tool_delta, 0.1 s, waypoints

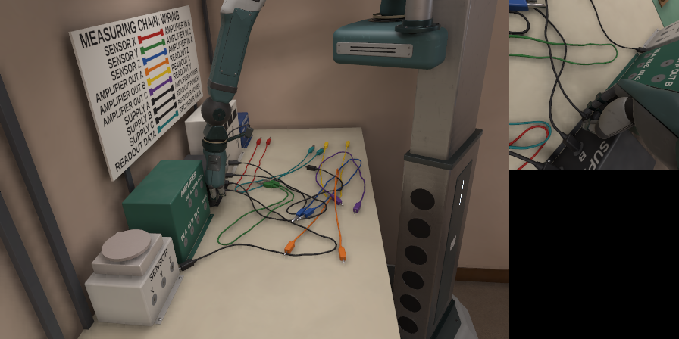R -144 518 951, -7 83 56, -20 54 -82, 7, tips 17 35 124, 26 57 126, 7 58 125. Base. Camera 567, -4 44 90, 100 9 0

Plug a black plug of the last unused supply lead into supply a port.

R503499499499499501493t504537481i493478491m498483491 B500500500
